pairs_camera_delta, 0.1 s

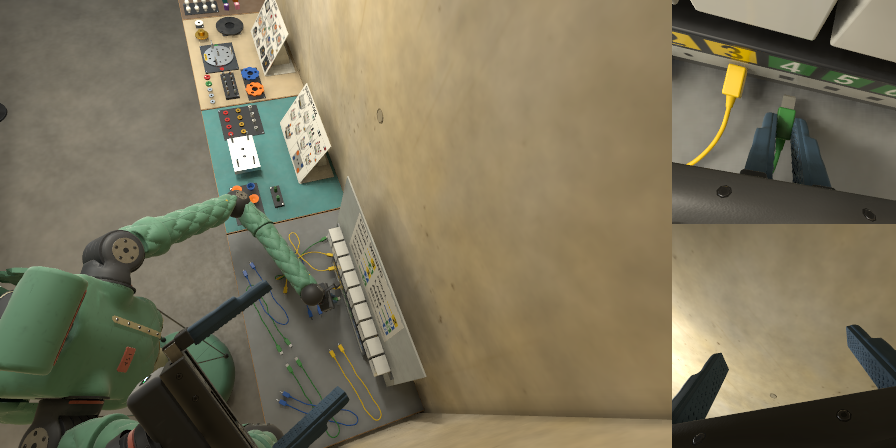R -36 110 326, 76 -54 36, 56 82 5, 110. L -10 328 1597, 38 27 88, 31 86 -40, 15. Base. Camera 2463, 10 -45 -89

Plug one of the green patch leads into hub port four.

R: position x=+0 y=+0 z=+0 | L: position x=+2 y=-1 z=+1 rotation rx=+0.4 ry=+0.6 rz=-0.3 grip=-15 | base forward=+0 left=+0 turn_left=+0.0
